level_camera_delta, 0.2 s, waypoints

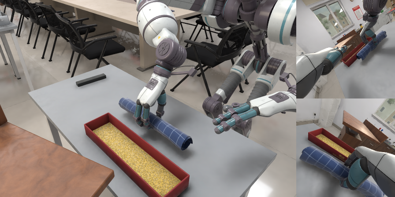R 4 523 653, 0 100 0, -74 0 -67, 36, tips 21 25 154, 30 81 155, 5 81 155. L 280 470 509, -35 93 -12, 88 37 30, 35, tips 73 -128 92, 38 -177 120, 6 -189 126. Base. Camera 1363, -1 55 84, 100 2 0

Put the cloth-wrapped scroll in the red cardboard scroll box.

R497489497500500500485t501518497i500489497m500493498 L500500500500500500499t500500500i500501501m500500501 B500500500
